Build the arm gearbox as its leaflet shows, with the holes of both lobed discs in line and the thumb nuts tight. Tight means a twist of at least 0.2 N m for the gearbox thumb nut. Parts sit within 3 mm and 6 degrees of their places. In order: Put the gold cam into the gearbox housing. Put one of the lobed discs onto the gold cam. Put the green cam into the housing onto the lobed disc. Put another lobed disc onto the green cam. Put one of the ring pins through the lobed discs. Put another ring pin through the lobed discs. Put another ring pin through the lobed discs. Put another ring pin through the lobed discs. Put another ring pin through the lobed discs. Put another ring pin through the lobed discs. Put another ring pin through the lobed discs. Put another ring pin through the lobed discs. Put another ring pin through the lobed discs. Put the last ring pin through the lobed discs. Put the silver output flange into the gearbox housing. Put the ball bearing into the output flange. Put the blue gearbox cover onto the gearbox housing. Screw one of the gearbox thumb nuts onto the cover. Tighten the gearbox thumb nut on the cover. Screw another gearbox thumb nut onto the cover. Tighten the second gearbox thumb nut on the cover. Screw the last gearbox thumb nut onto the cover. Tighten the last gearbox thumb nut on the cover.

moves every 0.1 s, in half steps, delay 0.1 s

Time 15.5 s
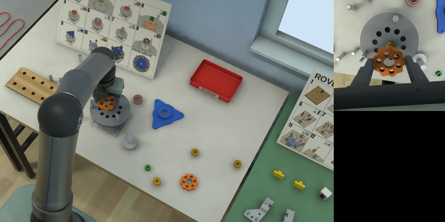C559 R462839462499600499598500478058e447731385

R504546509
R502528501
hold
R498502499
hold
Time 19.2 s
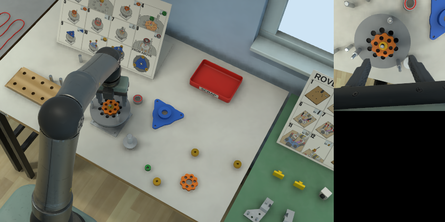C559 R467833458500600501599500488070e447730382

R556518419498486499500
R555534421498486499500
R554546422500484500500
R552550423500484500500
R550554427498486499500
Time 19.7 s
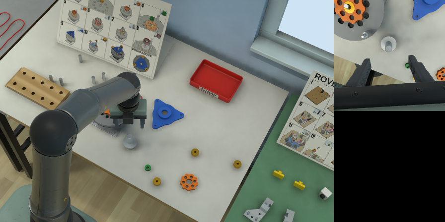C559 R482838437500600500600500503070e446727372

R548560430498488499500
R543566439500488500500
R535570451500490500500
R523564465500492500500
R512548481
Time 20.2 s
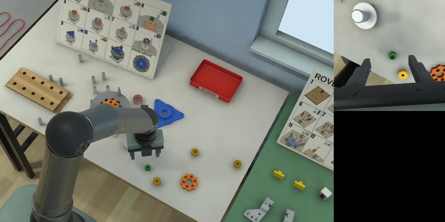C559 R494856419499600500599501515070e455729373

R505530491
hold
hold
hold
hold
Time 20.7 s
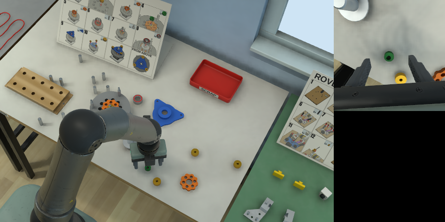C559 R496863416500600500599500516070e460731376

hold
R500504500500514500466
R500508500500532500500
R500512500500550500500
R500514500500558500500
R500516500498550499500
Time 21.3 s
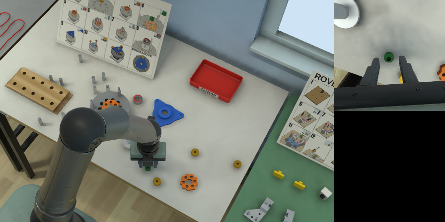C559 R496864416500600500600500494036e460732378

R500516500498538499500
R500518500500520500500
R500520500
hold
R500504500
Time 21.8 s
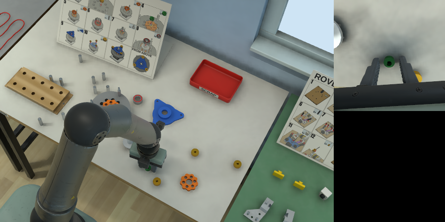C559 R496869416500600500594500465036e462734382

hold
R500500500
R500498500500500500464
hold
R500500500
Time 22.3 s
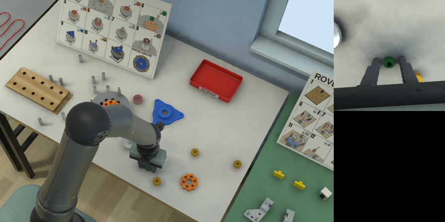C559 R496870416500600500594500465036e463734382

hold
R500498500
R500484500
R499464502500496500500
R493442510500482500500
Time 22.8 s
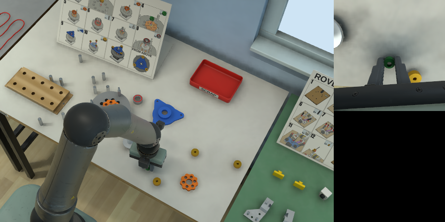C559 R496867416500600500594500466019e462733381

R485426519500466500500
R475420534500452500500
R467424550500440500500
R458434564499434502500
R452444570499430502500
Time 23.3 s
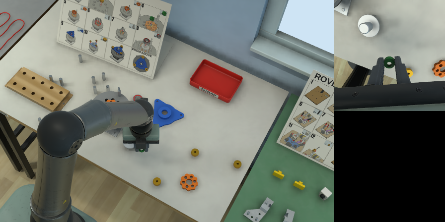C559 R490847426500600500600500508019e450728372

R449452575500428500500
R446460578500428500500
R445468579500428500500
R444474581502430501500
R443486583502434501500
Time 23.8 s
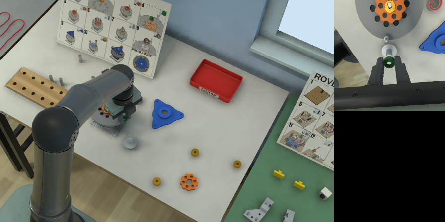C559 R475835447500600500571500570019e446728375

R445502579500438500500
R454530566500446500500e534522552
R467550546502458501500
R484550526502476501500
R494538511500490500500
